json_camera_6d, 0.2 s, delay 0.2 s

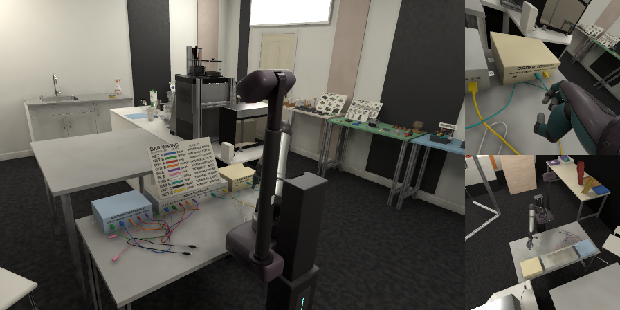R 127 197 1820, -25 88 41, 20 -37 91, 11, tips 17 29 106, 18 66 108, 6 44 74, -10 40 66, -22 39 59. Base. Camera 901, 4 -94 -34
{"arm": {"position": [0.127, 0.197, 1.820], "rotation": [-0.947, -0.312, 0.078, 0.196, -0.370, 0.908], "gripper": 0.011, "thumb": [0.017, 0.029, 0.106], "index": [0.018, 0.066, 0.108], "middle": [0.006, 0.044, 0.074], "ring": [-0.010, 0.040, 0.066], "little": [-0.022, 0.039, 0.059]}, "base": [0.000, 0.000, 0.000]}

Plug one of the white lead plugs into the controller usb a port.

{"arm": {"position": [0.121, 0.223, 1.751], "rotation": [-0.902, -0.186, -0.390, -0.304, -0.369, 0.879], "gripper": 0.011, "thumb": [0.017, 0.029, 0.106], "index": [0.017, 0.066, 0.109], "middle": [0.006, 0.044, 0.074], "ring": [-0.010, 0.040, 0.066], "little": [-0.022, 0.039, 0.060]}, "base": [0.000, 0.000, 0.000]}
